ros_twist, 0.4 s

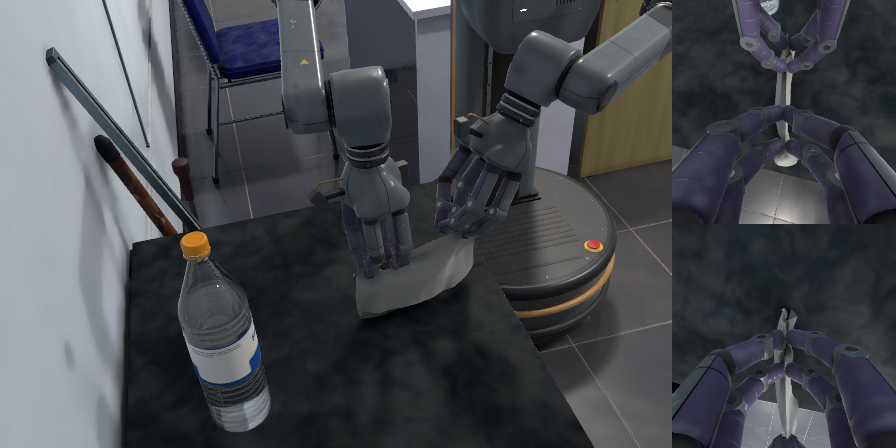R 697 -526 110, 9 1 -100, -98 -19 -9, 0, tips 22 -6 176, 22 11 176, -22 9 176, -22 -7 176. L 671 -398 132, 18 -55 -81, -98 -20 -8, 0, tips 22 4 177, 22 -8 178, -22 -8 176, -22 11 176. Camera 1480 -691 817, -78 11 -62, 21 97 -10

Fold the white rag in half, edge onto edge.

right_twist: {linear: {x: -0.088, y: -0.017, z: -0.080}, angular: {x: 0.11, y: -0.56, z: -0.01}}
right_gripper: {position: 0.000}
right_thumb: {thumb_x: 0.000, thumb_y: 0.000, thumb_z: 0.000}
right_index: {index_x: 0.000, index_y: 0.000, index_z: 0.000}
right_middle: {middle_x: 0.000, middle_y: 0.000, middle_z: 0.000}
right_ring: {ring_x: 0.000, ring_y: 0.000, ring_z: 0.000}
left_twist: {linear: {x: -0.088, y: -0.019, z: -0.077}, angular: {x: 0.08, y: -0.47, z: 0.01}}
left_gripper: {position: 0.000}
left_thumb: {thumb_x: 0.000, thumb_y: 0.000, thumb_z: 0.000}
left_index: {index_x: 0.000, index_y: 0.000, index_z: 0.000}
left_middle: {middle_x: 0.000, middle_y: 0.000, middle_z: 0.000}
left_ring: {ring_x: 0.000, ring_y: 0.000, ring_z: 0.000}
